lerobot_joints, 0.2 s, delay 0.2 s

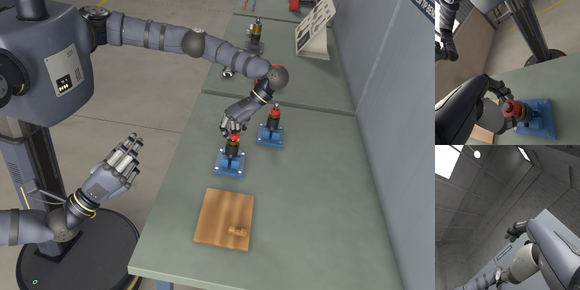R joints 19 74 -49 117 -127 -58 -108, 429 -205 304, 10 95 30, 68 -28 67, 62, tips 15 8 124, 23 85 125, 6 85 125, -10 40 66, -22 39 59. L joints 84 21 -84 44 117 -106 -115, 586 168 136, 0 -1 -100, 79 61 -1, 30, tips 16 -23 125, 24 -67 126, 6 -68 126, -10 -43 56, -22 -42 51. Torso joints 727. Base. Camera 774 -728 797, -20 76 -62, 94 32 8
{"right_j1.pos": 18.5, "right_j2.pos": 73.5, "right_j3.pos": -48.9, "right_j4.pos": 117.3, "right_j5.pos": -126.5, "right_j6.pos": -58.0, "right_j7.pos": -108.2, "right_grip.pos": 65, "right_thumb_x.pos": 15.2, "right_thumb_y.pos": 7.9, "right_thumb_z.pos": 124.4, "right_index_x.pos": 23.3, "right_index_y.pos": 85.1, "right_index_z.pos": 125.2, "right_middle_x.pos": 6.2, "right_middle_y.pos": 85.4, "right_middle_z.pos": 125.5, "right_ring_x.pos": -9.8, "right_ring_y.pos": 40.5, "right_ring_z.pos": 65.7, "right_little_x.pos": -21.7, "right_little_y.pos": 39.4, "right_little_z.pos": 59.2, "left_j1.pos": 84.4, "left_j2.pos": 20.8, "left_j3.pos": -83.9, "left_j4.pos": 43.7, "left_j5.pos": 116.9, "left_j6.pos": -106.5, "left_j7.pos": -115.1, "left_grip.pos": 31, "left_thumb_x.pos": 15.9, "left_thumb_y.pos": -23.0, "left_thumb_z.pos": 124.6, "left_index_x.pos": 24.5, "left_index_y.pos": -67.2, "left_index_z.pos": 125.6, "left_middle_x.pos": 5.9, "left_middle_y.pos": -67.9, "left_middle_z.pos": 125.9, "left_ring_x.pos": -10.0, "left_ring_y.pos": -43.1, "left_ring_z.pos": 55.8, "left_little_x.pos": -21.8, "left_little_y.pos": -41.8, "left_little_z.pos": 50.6, "t1.pos": 726.6, "forward.pos": 0.0, "left.pos": 0.0, "turn_left.pos": 0.0}

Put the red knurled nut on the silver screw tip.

{"right_j1.pos": 18.5, "right_j2.pos": 73.5, "right_j3.pos": -48.9, "right_j4.pos": 117.5, "right_j5.pos": -126.5, "right_j6.pos": -58.0, "right_j7.pos": -108.4, "right_grip.pos": 65, "right_thumb_x.pos": 15.3, "right_thumb_y.pos": 7.7, "right_thumb_z.pos": 124.4, "right_index_x.pos": 23.3, "right_index_y.pos": 85.3, "right_index_z.pos": 125.2, "right_middle_x.pos": 6.1, "right_middle_y.pos": 86.0, "right_middle_z.pos": 125.5, "right_ring_x.pos": -9.9, "right_ring_y.pos": 40.4, "right_ring_z.pos": 65.8, "right_little_x.pos": -21.5, "right_little_y.pos": 39.4, "right_little_z.pos": 59.2, "left_j1.pos": 82.6, "left_j2.pos": 32.4, "left_j3.pos": -82.3, "left_j4.pos": 60.5, "left_j5.pos": 119.7, "left_j6.pos": -87.9, "left_j7.pos": -87.0, "left_grip.pos": 41, "left_thumb_x.pos": 14.8, "left_thumb_y.pos": -19.1, "left_thumb_z.pos": 124.6, "left_index_x.pos": 24.1, "left_index_y.pos": -73.5, "left_index_z.pos": 125.5, "left_middle_x.pos": 5.9, "left_middle_y.pos": -74.2, "left_middle_z.pos": 125.9, "left_ring_x.pos": -10.0, "left_ring_y.pos": -41.6, "left_ring_z.pos": 59.8, "left_little_x.pos": -21.3, "left_little_y.pos": -40.4, "left_little_z.pos": 53.6, "t1.pos": 727.0, "forward.pos": 0.1, "left.pos": 0.0, "turn_left.pos": 0.0}
